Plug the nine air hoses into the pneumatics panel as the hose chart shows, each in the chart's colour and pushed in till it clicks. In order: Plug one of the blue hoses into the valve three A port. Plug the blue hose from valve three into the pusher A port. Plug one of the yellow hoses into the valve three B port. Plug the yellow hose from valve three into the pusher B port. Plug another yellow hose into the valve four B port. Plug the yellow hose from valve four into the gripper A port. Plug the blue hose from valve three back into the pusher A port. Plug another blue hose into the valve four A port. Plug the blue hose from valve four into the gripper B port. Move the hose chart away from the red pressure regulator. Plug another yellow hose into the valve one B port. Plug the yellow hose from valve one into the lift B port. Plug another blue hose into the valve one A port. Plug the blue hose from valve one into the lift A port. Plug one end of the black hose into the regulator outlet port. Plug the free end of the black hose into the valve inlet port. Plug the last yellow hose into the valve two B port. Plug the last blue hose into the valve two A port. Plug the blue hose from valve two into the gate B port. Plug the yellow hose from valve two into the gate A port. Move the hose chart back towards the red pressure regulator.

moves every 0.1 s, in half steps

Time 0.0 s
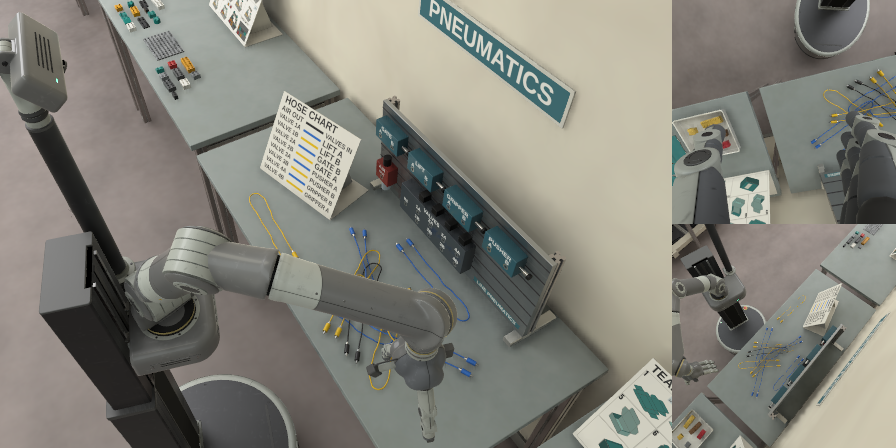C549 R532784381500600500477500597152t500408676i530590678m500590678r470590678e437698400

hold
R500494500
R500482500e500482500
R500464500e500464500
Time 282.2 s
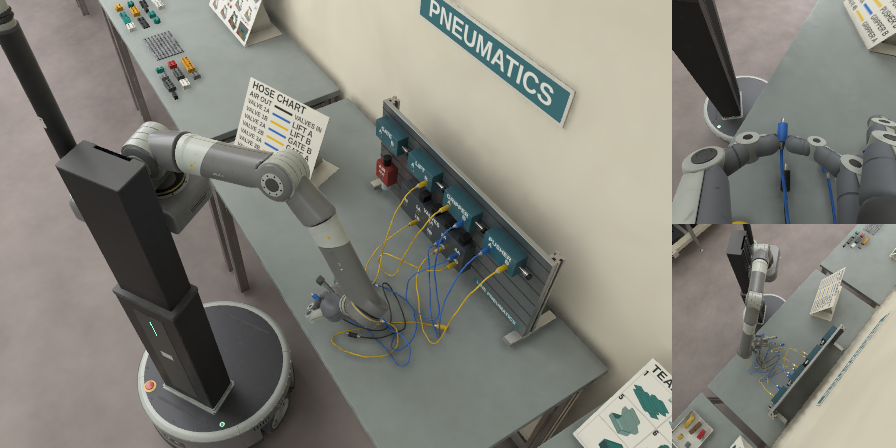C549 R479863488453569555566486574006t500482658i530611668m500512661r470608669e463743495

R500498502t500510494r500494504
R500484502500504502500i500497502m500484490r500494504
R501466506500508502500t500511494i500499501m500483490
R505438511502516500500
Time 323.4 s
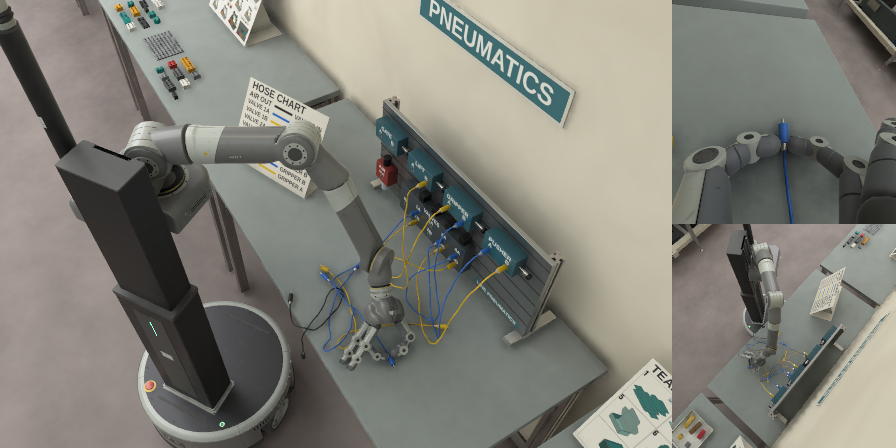C549 R528874445511569429405486472007t500484658i530623659m500514660r470625657e471746524

R496492499i500499501m500493497r500496503
R491478498r500496503
R484460492t500503499i500500499r500497502
R474454488t500504498i500499501m500494497r500495504
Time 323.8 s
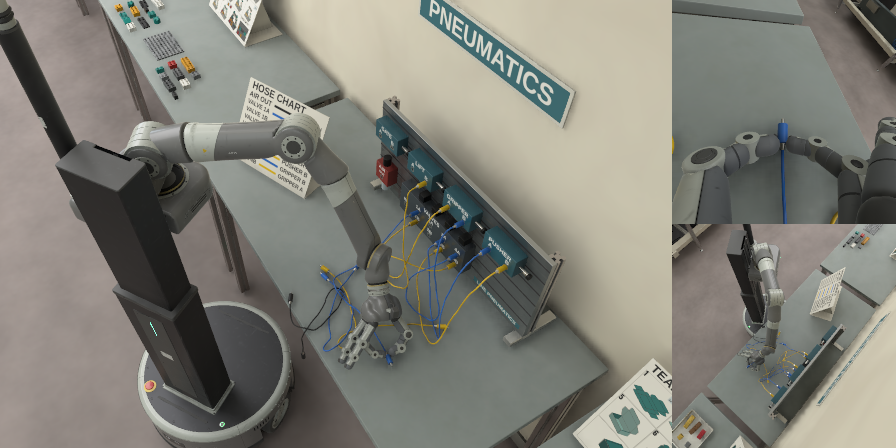C549 R525868444511569428405486471007t500483658i530620661m500512660r470620661e470741524

R476460487t500505498i500497502m500493497r500494505
R483474490t500505497i500493506r500493505
R492488494t500506497i500494504m500491496r500493505
Ri500494504m500490495r500493504
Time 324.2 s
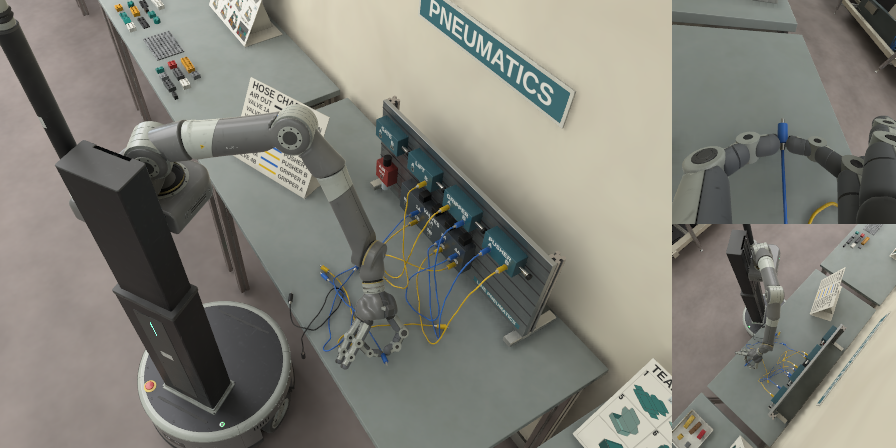C549 R522863442511569429405486471006t500483658i530614666m500512660r470612667e469734525

Rt500507496i500498501r500494504
Rt500508496i500502498m500489494r500494504
R496496501
R487484499500498500500t500509495i500504497m500487493r500495503
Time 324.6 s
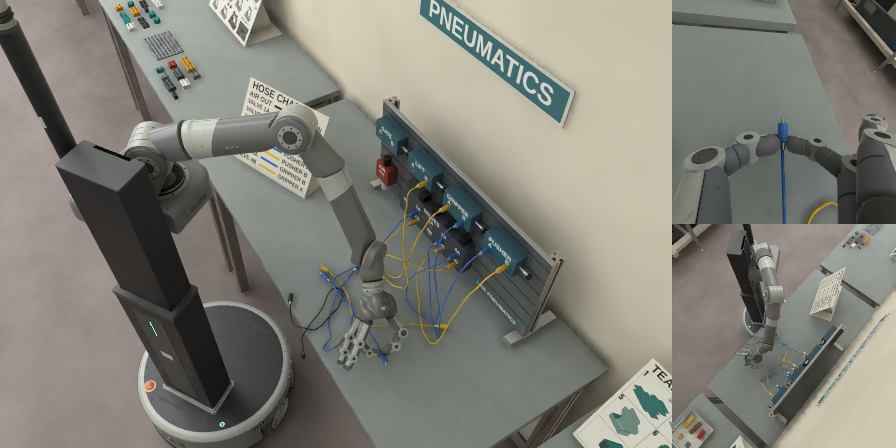C549 R522863442511569429405486471006t500483658i530608670m500512660r470606671e469734525

R484472510499492502500
R488460544497476505500i500503498m500486492r500495502
R495454573496464507500t500510494m500485491r500495502
R498454587496462507500i500502499m500484491r500495502e479454593
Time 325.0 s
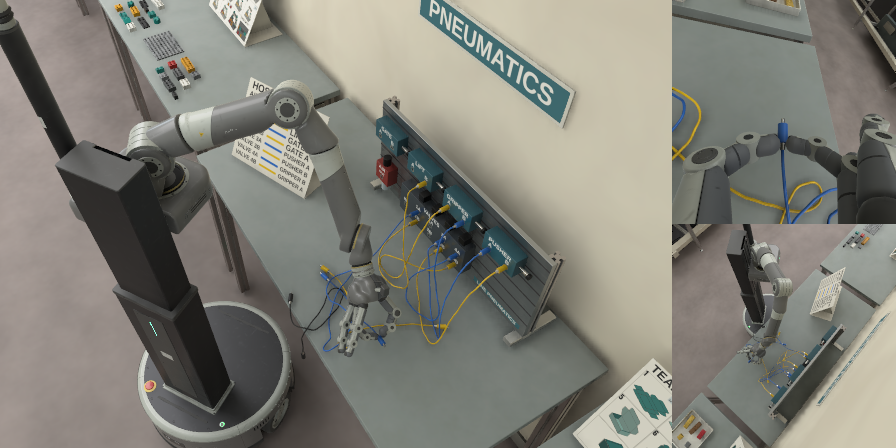C549 R520854453523568431414482453006t500483658i530608670m500512660r470600674e467725538

R498458585496462507500e474448564
R498458587494458510500t500511493m500483490r500499501e468430520
R501452600494452508500t500512493i500502499m500482490r500501500e461420501
R504446612492448508500i500502498m500482489r500503499e455420509
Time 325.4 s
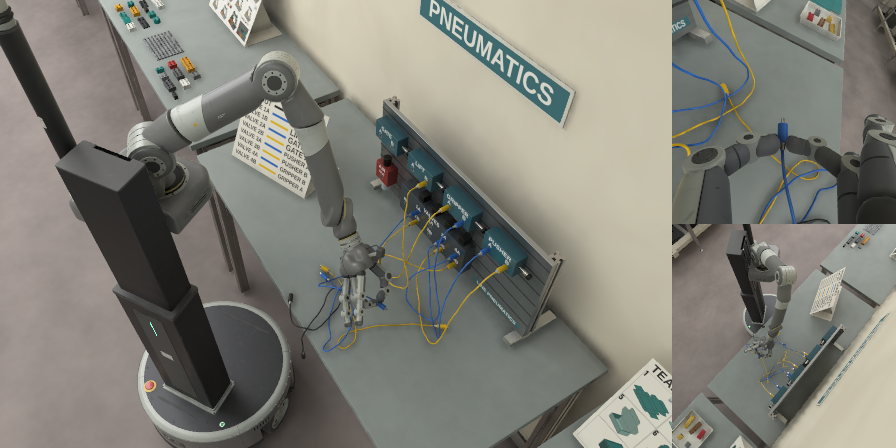C549 R520843475542567439436474428006t500483658i530610669m500512660r470599674e460710546

R503444618491448506500t500513492i500502498m500481488r500504498
R505446616491448506500i500503498m500480488r500504498
R504446612489446505500t500514491i500506496m500480487r500504498
R504446610488446503500m500479487
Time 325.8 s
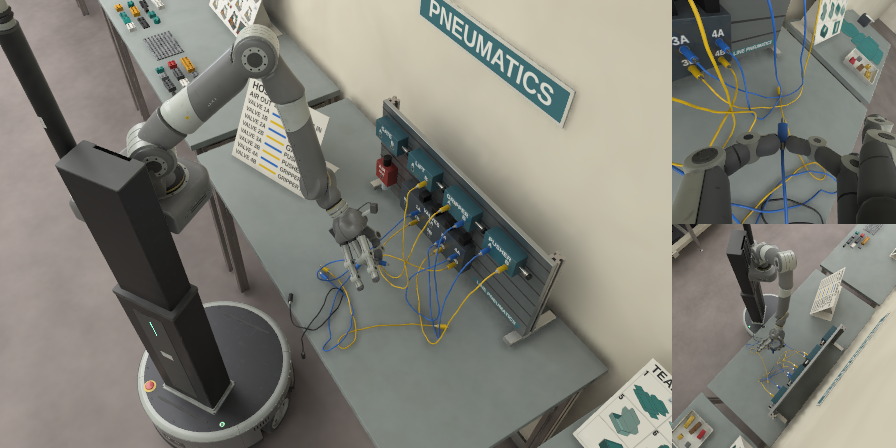C549 R521831501561565455471465411006t500483658i530611668m500512660r470603672e449695550

R504446612488446503500m500478486
R504446612488446503500
R506444612490446500500t500516490m500477485
R506444612489446498500
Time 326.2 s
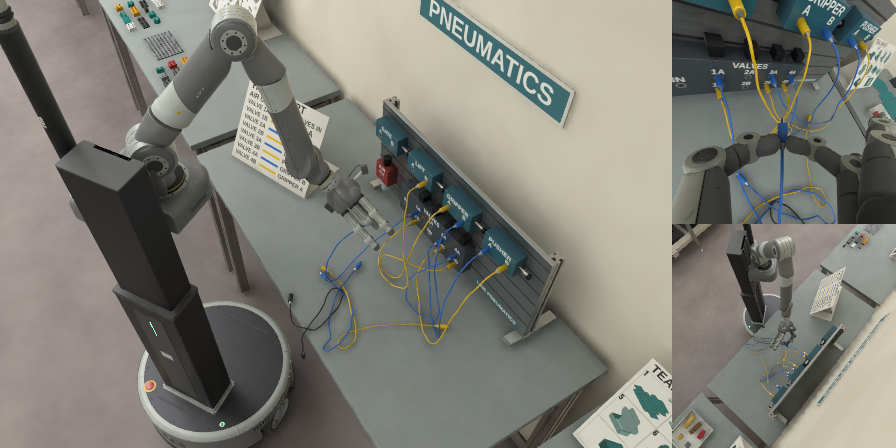C549 R523819527574563477509457410006t500483659i530613667m500512660r470604672e438684551

R506444612489446498500t500516489i500499500m500476484r500499500
R515450605491452498500
R529458596493458496500t500517488i500499500m500475483r500498501
R545472578495472497500t500518488i500495503m500474483
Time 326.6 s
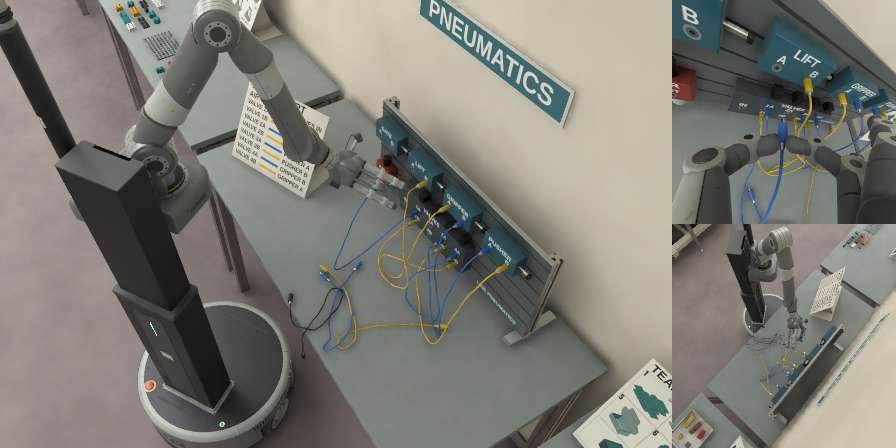C549 R527808549580560499537450422006t500483659i530611667m500512660r470603672e429678550

R558486554498488499500i500492505m500474482r500498501
R554496538500496500500t500518487i500492505m500473481r500497502
R540500523500498500500t500517488i500492504m500475483r500495503
R524498513t500519486i500494503m500472480r500495503
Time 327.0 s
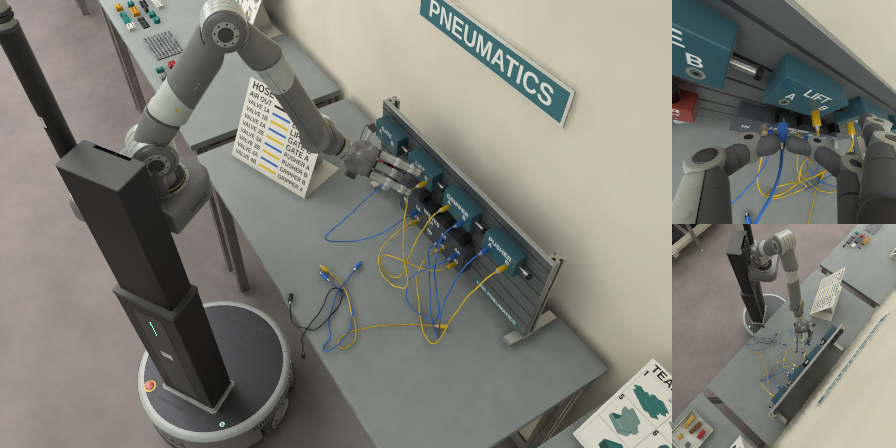C549 R537808557580561502540450423006t500483659i530602673m500512660r470599674e432680554

R512498505t500518487i500494503m500474482r500495502
Rt500515490i500491504m500479487r500495502
Rt500512492m500484490r500495502
Rt500511493m500484491
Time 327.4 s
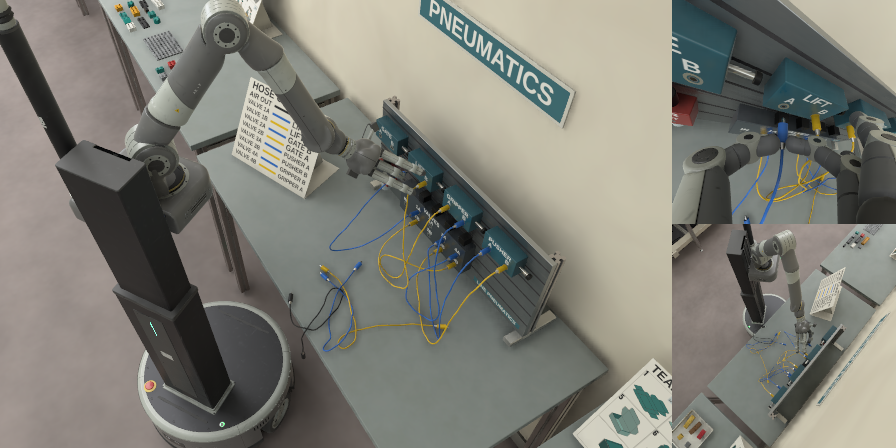C549 R538808558580560502540450423006t500483659i530593677m500512660r470593677e432681554

R500500500i500499500r500499500
hold
hold
hold
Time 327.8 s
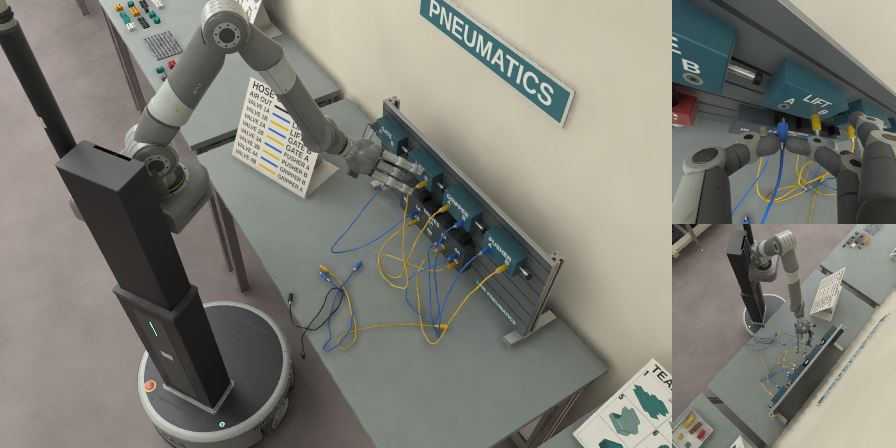C549 R538808558580560502540450423006t500483659i530593677m500512660r470593677e433681554

Ri500501500r500502500
hold
hold
hold
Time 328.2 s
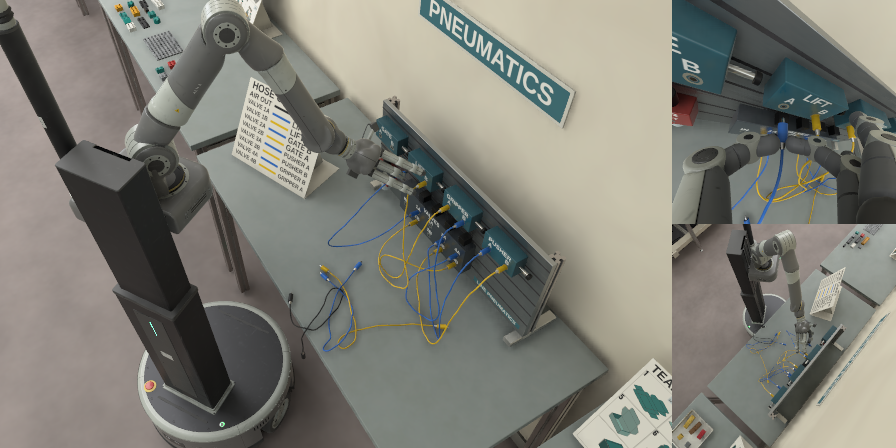C549 R538808558580560502540450423006t500483659i530594676m500512660r470595677e433681554

hold
R507498504
R515498511502500500500
R519498512
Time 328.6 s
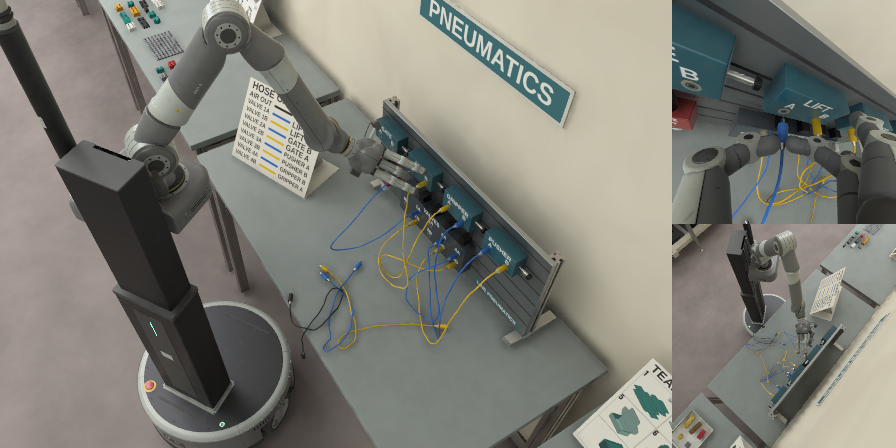C549 R540807559580560502540450423006t500483659i530594677m500512660r470595677e433681554

R516498508
R512498507
R509498504
R507500503504494491500t500512492i500501500m500483490
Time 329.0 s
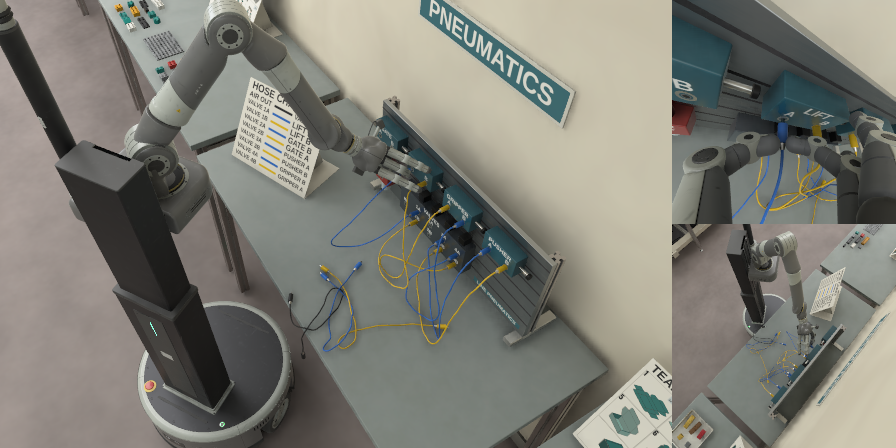C549 R542807560580559503540450423006t500483658i530594677m500512660r470595677e434682555

R506500501508488482500t500514490m500480487
R504500499511484479500t500516489m500476485
R504500499513480476500t500518488m500473482
R504500501514480474500t500520486m500471479
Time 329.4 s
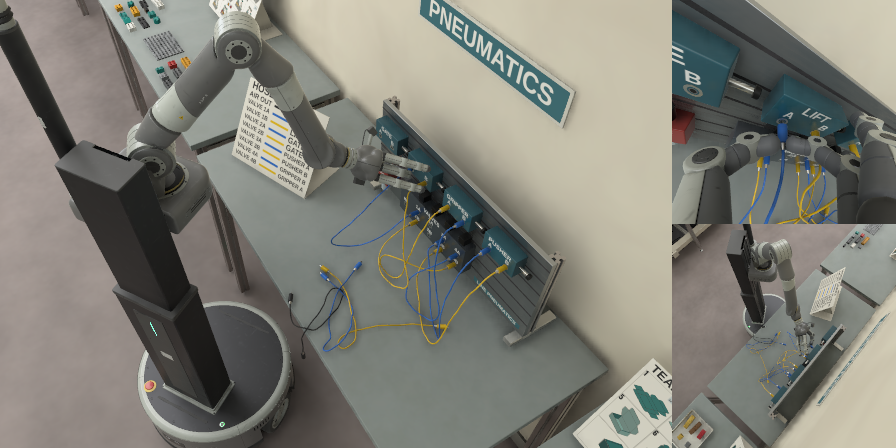C549 R543807560588545517541450424006t500483658i530595676m500512661r470595677e440686546

R504500501514480474500t500522484m500468475
R505500503515478476500
R505500505515480476500
R508498506512486481500
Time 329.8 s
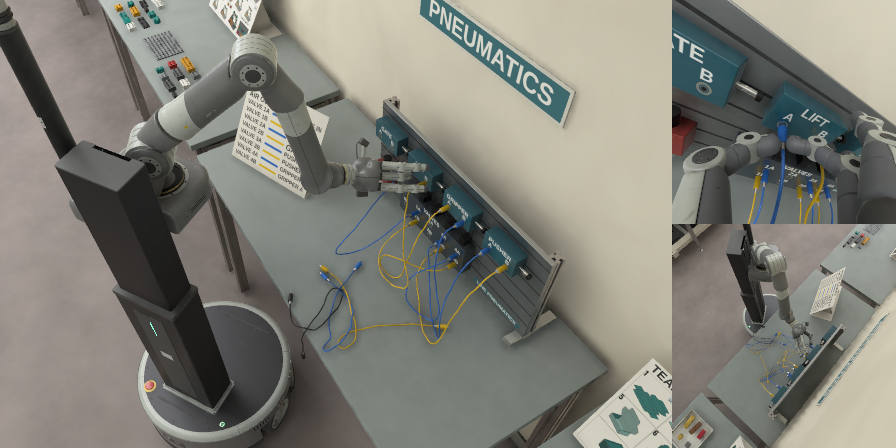C549 R543807560590527533542450424006t500484658i530595676m500513661r470595677e449694536

R511498510507490488500
R511496514
R515498513
R518498514
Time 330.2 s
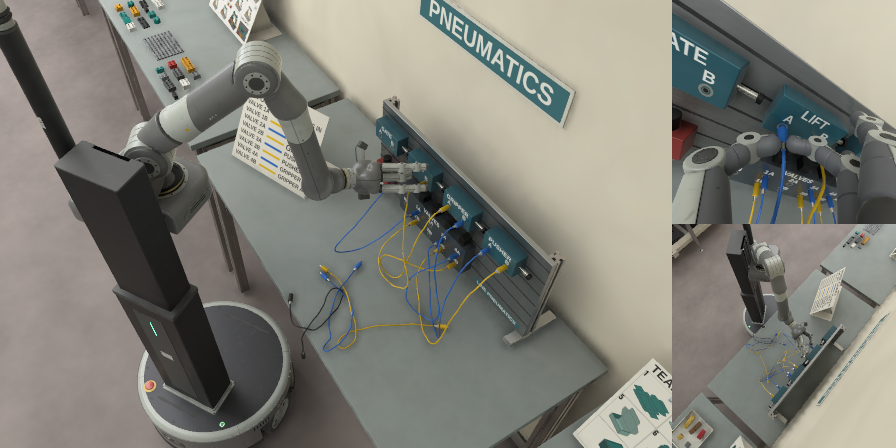C549 R543807560590524536543450425006t500484658i530595676m500513661r470595677e452697533

R520498516
Rt500521486m500467474
hold
hold
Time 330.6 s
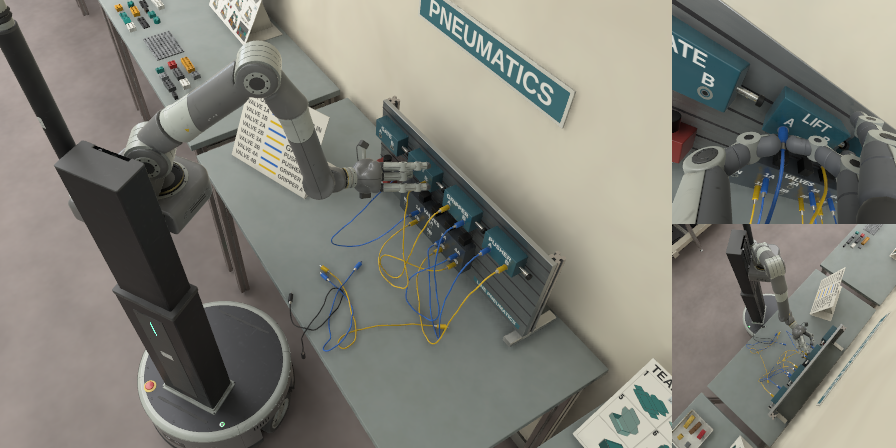C549 R544807561590524536543450425006t500484658i530595676m500513661r470595677e452697534

hold
hold
hold
hold
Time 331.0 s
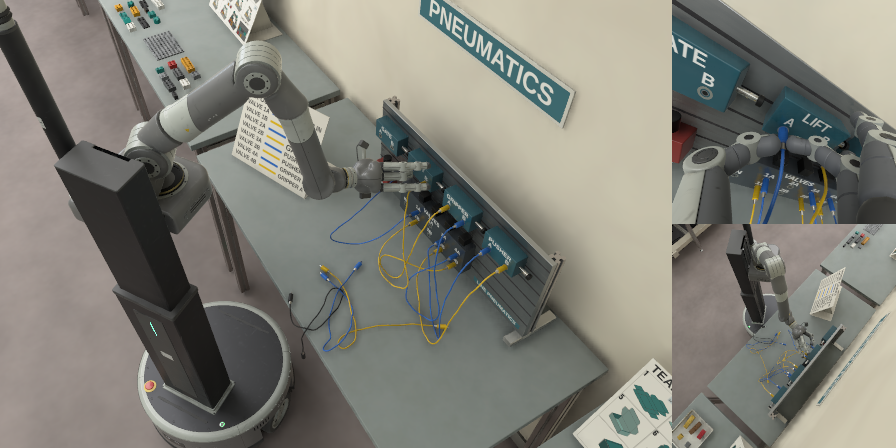C549 R544807561590524536543450425006t500484658i530595676m500513661r470595677e452697534

hold
hold
hold
hold
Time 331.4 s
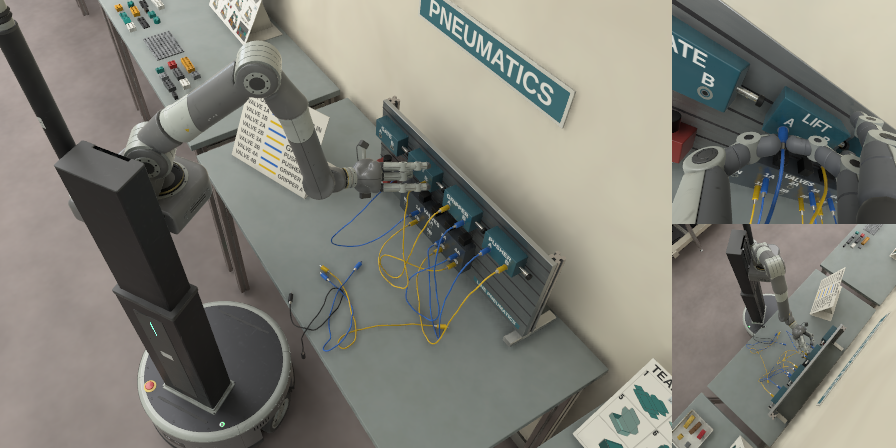C549 R544807561590524536543450425006t500484658i530595676m500513661r470595677e452697534

hold
hold
Rt500520487m500468476
R510498508t500510494m500483490
R507498504t500499500m500499500
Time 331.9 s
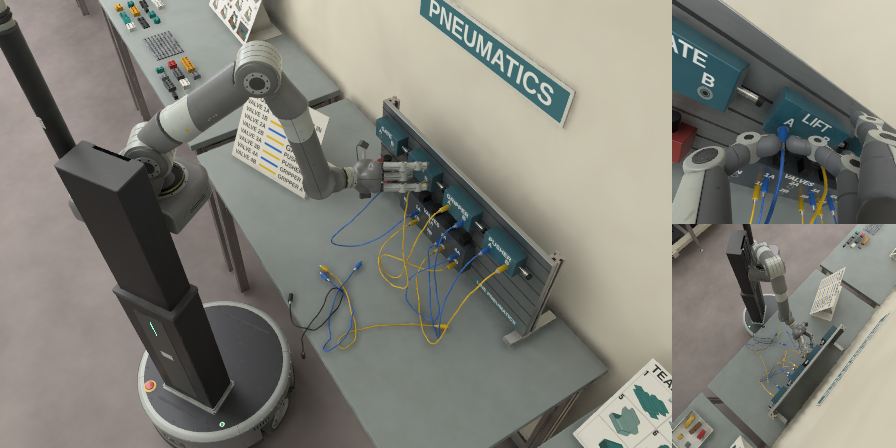C549 R544807561590524536543450425006t500484658i530595676m500513661r470595677e452697534

R502498501t500498500m500501500
R496498499t500497500m500503500
R481490496t500496500m500505500
R463480490t500492500i500510495m500510500r500510495
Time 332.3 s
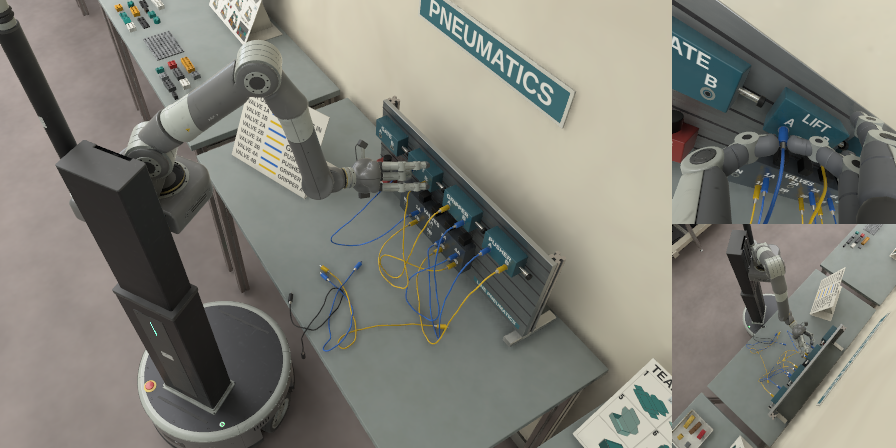C549 R543806561590523536543450425010t500481658i530595676m500515661r470595677e451696533

R444474480499504504500t500489501i500517491m500513500r500517491
R430474472496506509500i500522486r500521487
R416484456493504514500t500494500i500519487r500518487
R408500440492500518500i500511491r500513489
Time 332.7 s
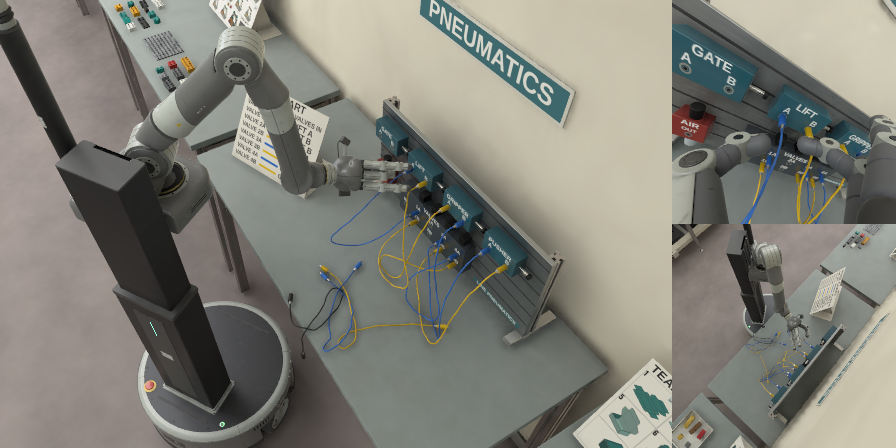C549 R527801554590530533544451425032t500471658i530616664m500527661r470615665e441685532

R413526430496488517500i500508493r500509492
R425552427500478516500r500506495
R431568424502472518500i500504497
R431572426502470518500
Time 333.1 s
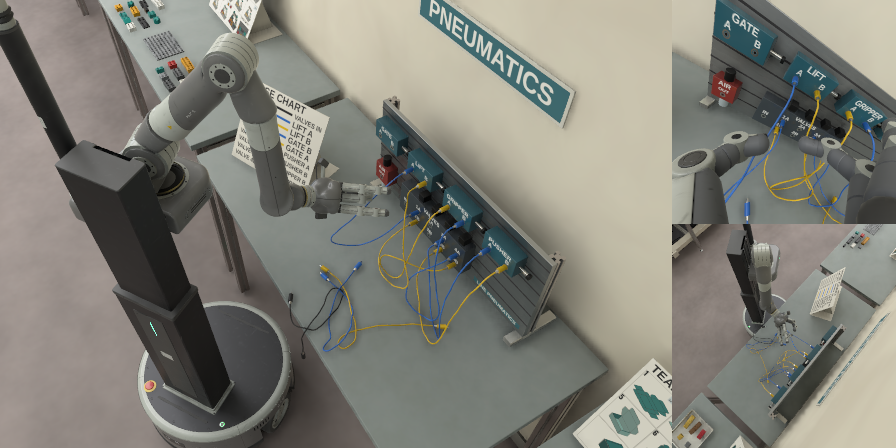C549 R509811539580541543559456433034t500470658i530624657m500528661r470624657e440685520

R429570426502468516500
R429570424502468516500
R431570424500468518500
R431570426496468519500e531558456
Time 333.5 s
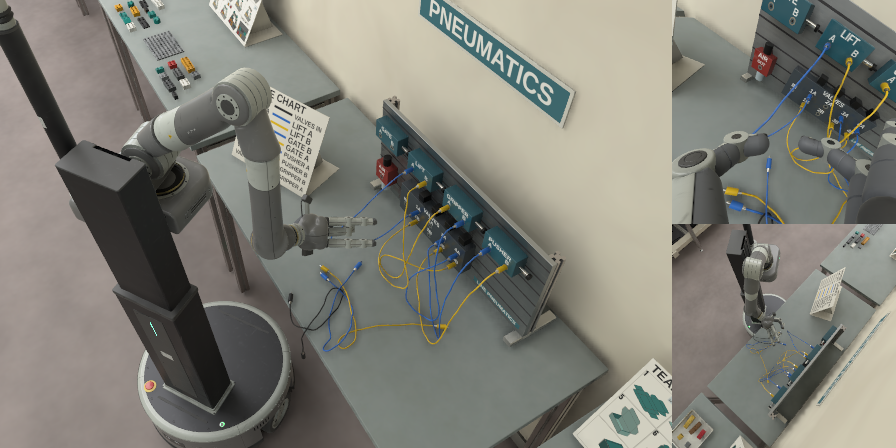C549 R494826523563549560578465448034t500470658i530625657m500528661r470625657e446696505

R429570426496468517500e532562462
R429572426495468515500
R431572426494468516500
R431570426492468516500t500504500m500495499
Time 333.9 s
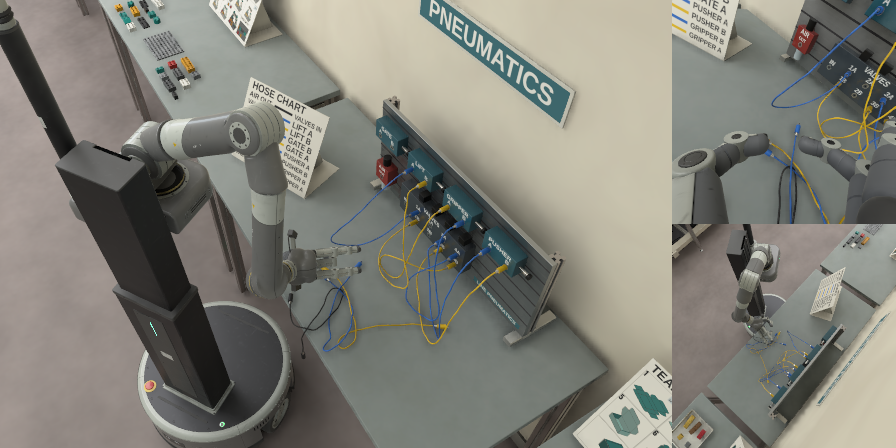C549 R478842508541557571591473470034t500470658i530625657m500528661r470625657e452710496

R431570428490468517500t500505500m500494499
R432568432489466515500t500505500
R440562436491470513500t500501499m500497498r500499501
R448554445491474513500t500507497i500497503m500487494r500495505
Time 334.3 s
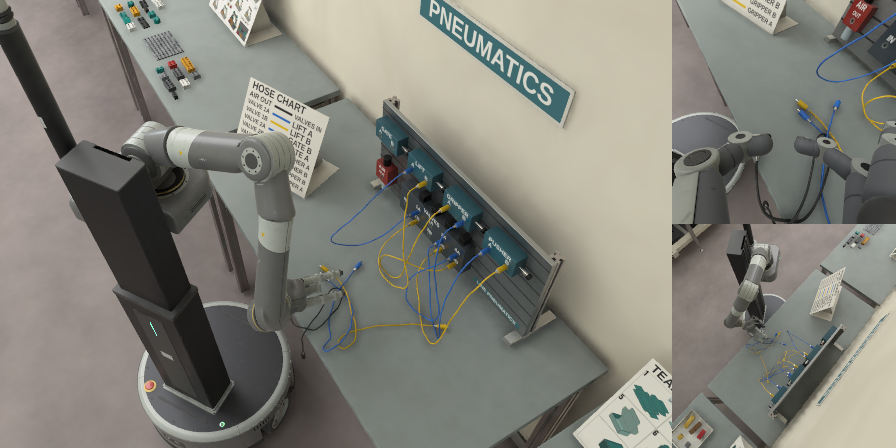C549 R463856493517565574598482494024t500474658i530625657m500522659r470625657e456725490

R462538462492482508500t500500499i500499500m500497499r500500501
R478522478495490505500t500506497i500497502m500489496r500496503
R489512490497494503500t500499502i500502498m500507504r500502498
Rr500503497
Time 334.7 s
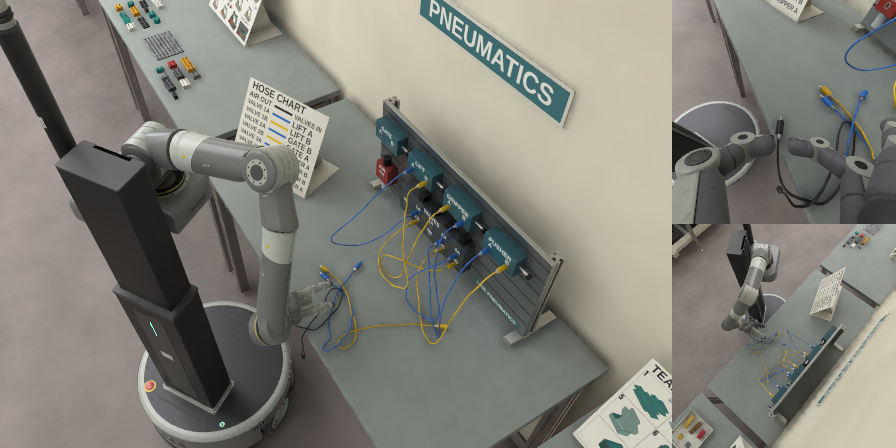C549 R457862487507568573599486504013t500478656i530622659m500514656r470619662e458732489

R500502498r500503497
Rr500505496
Rt500499500m500501500r500505496
Rr500503497
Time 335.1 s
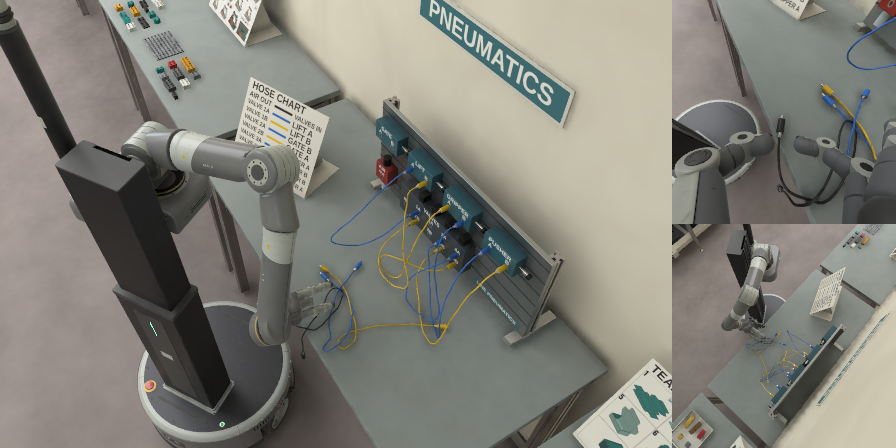C549 R457862487507568573599486504022t500476658i530625657m500522660r470621660e458732489

Rr500503497
hold
R499500502r500502498
R499510513500506500500
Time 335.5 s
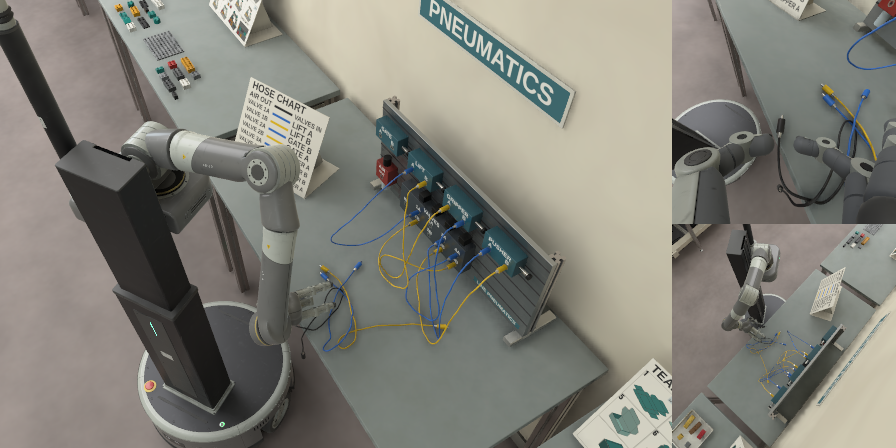C549 R456863487507569573599486504023t500476658i530625657m500522660r470624657e458732489

R500524525500514500500
R499538531500518500500
R497548531498518500500
R499542521
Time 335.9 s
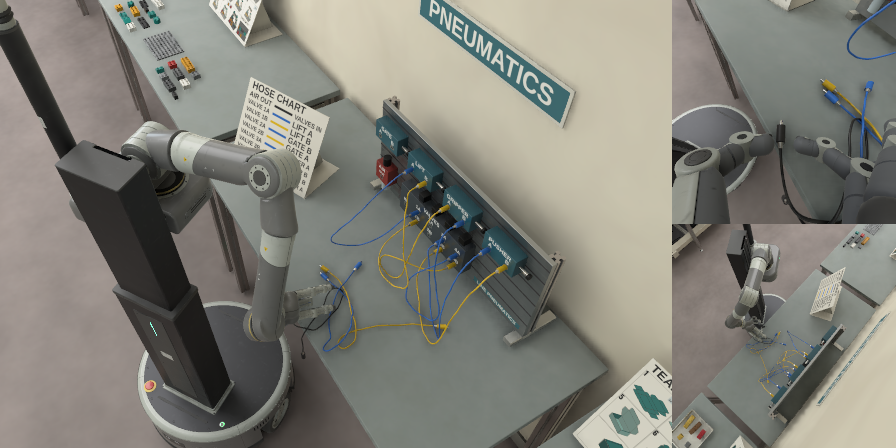C549 R457870493515569571599486492023t500476658i530625657m500522660r470625657e459736489

R500528508
R500514500
hold
R500502500r500499501
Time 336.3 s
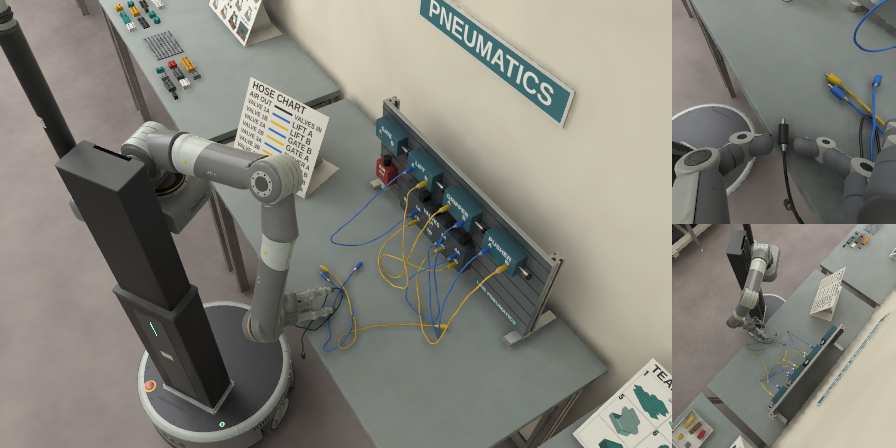C549 R457874494516569571599485491023t500476658i530625657m500522660r470625656e459739488

R500502500500502502500t500504500m500496500
Rt500505500m500495500
Rr500499501
Rt500504500m500495500
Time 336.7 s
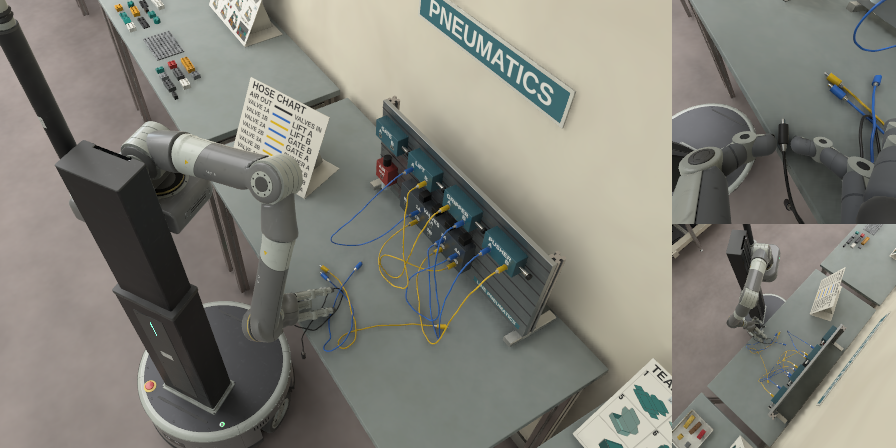C549 R457874494517569570598485491015t500480658i530625657m500518660r470626656e459739488

Rt500503500m500495500
Rt500498500m500495500
Rm500495500
Rm500495500
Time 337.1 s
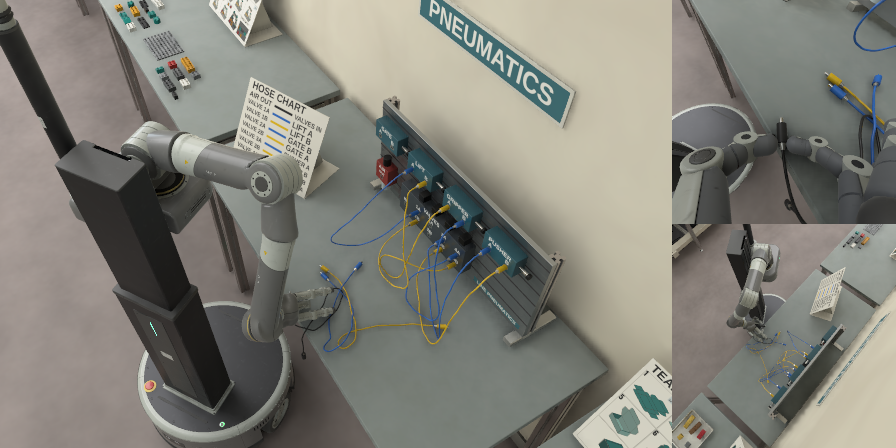C549 R457874494517569570599485491010t500480658i530625657m500513660r470626656e459739488

Rm500495500
Rm500495500
Rm500495500
Rt500505498i500499501m500494497r500498502
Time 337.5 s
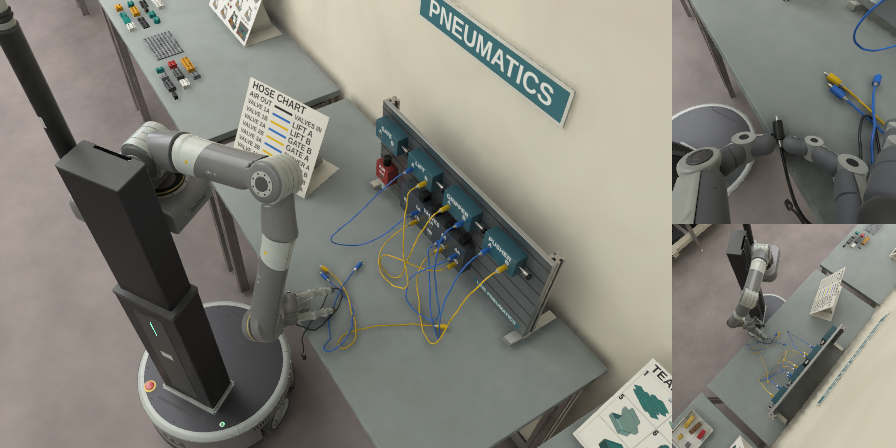C549 R457874494517569570598485491007t500478658i530625657m500508661r470626656e459739488

Rt500515493i500494505m500482487r500494506
Rt500522488i500493506m500472477r500493506
R500498500t500525485i500492506m500468473r500493506
R500492502i500492506m500467473r500493506
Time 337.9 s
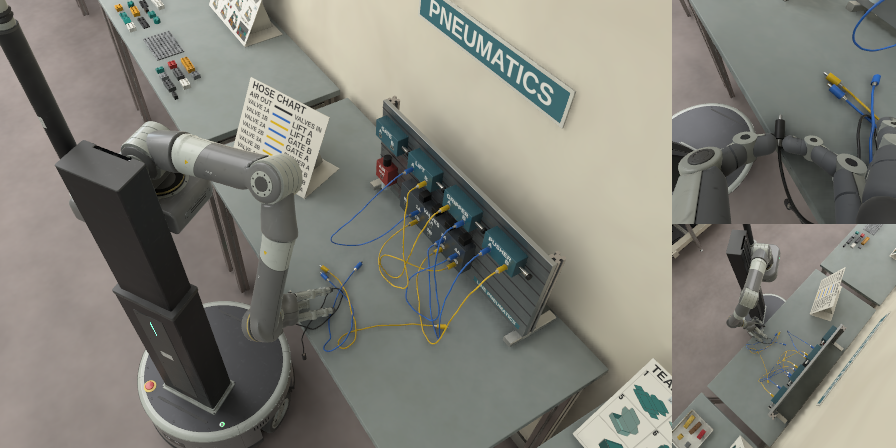C549 R457874494517569570598485491005t500479659i530618662m500508661r470624658e459738488

R499482502t500525484i500492506r500493506
R498464500i500492505m500466472r500492506
R500450500t500525483i500492505r500492506e498460517
R500452500i500492505r500492506
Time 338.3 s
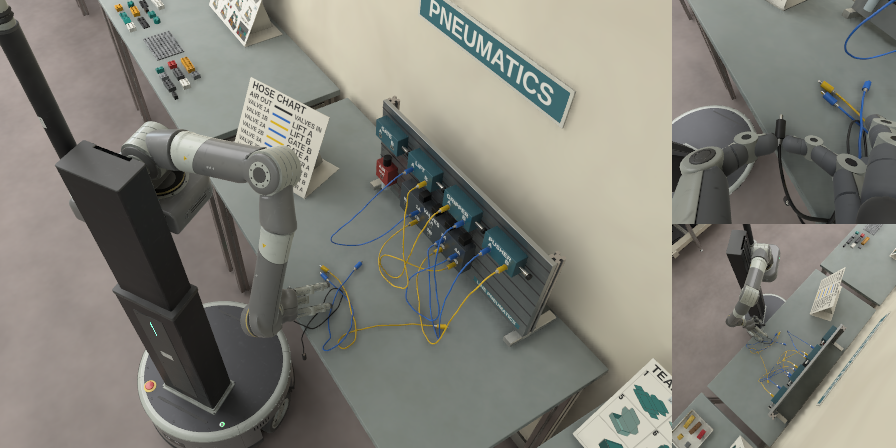C549 R457868494517569570599486490005t500480660i530610668m500508661r470616664e459732490

R500464500i500492505r500492505
R500480500i500492505r500492505
R500494500i500492504r500492505
Rr500492505
